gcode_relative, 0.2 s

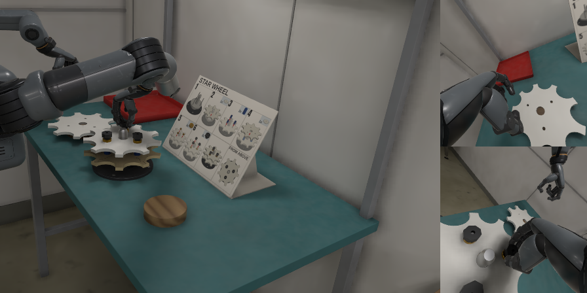R 507 23 1000, -1 -1 -100, -23 97 -1, 24, tips 17 28 123, 25 68 125, 6 69 124, -13 40 59. L 467 336 1064, 4 -13 -99, -97 -25 -1, 21, tips 17 -21 107, 26 -72 109, 6 -44 75, -13 -40 67. Base. Camera -221 -1127 1539, 66 63 -41, 72 -69 9

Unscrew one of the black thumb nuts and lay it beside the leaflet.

T1 G91 G1 X0.3 Y-0.5 Z0.6 A0.3 B0.1 C23.9 S9.4
T1 M100 (thumb) -1.1 -0.5 -0.1
T1 M100 (ring) 0.0 0.5 -0.9
T2 G91 G1 X0.0 Y0.0 Z0.0 A0.0 B0.0 C0.0 S20.6
